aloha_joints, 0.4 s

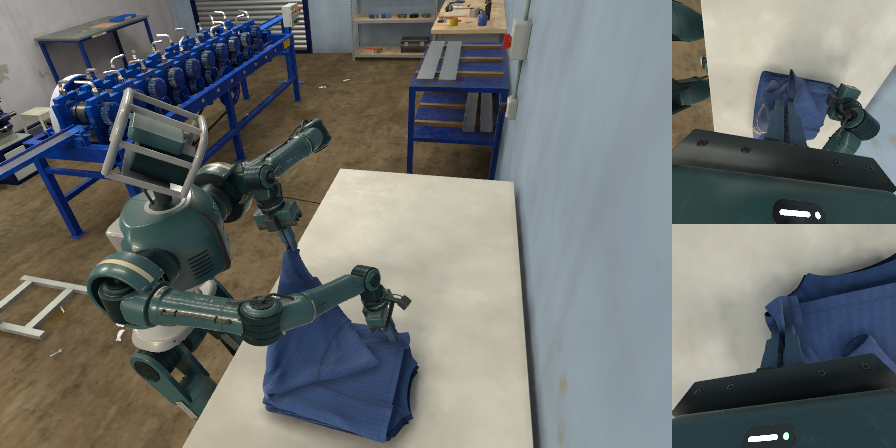R joints 87 0 -105 60 -104 66 -113, 592 34 878, 34 0 -94, -1 -100 -1, 5. L joints 115 32 -81 130 106 -95 10, 311 80 1111, 26 0 -97, 97 0 26, 3. Torso joints 395. Base. Camera 718 -745 1817, -26 77 -58, 96 27 -7
[2.011, 0.560, -1.415, 2.276, 1.847, -1.665, 0.168, 0.03, 1.512, -0.004, -1.829, 1.049, -1.820, 1.158, -1.972, 0.05, 0.395, 0.000, 0.000, 0.000]

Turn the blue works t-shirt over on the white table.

[2.039, 0.578, -1.388, 2.275, 1.866, -1.689, 0.153, 0.00, 1.565, 0.038, -1.800, 1.129, -1.813, 1.187, -1.870, 0.00, 0.395, 0.000, 0.000, 0.000]
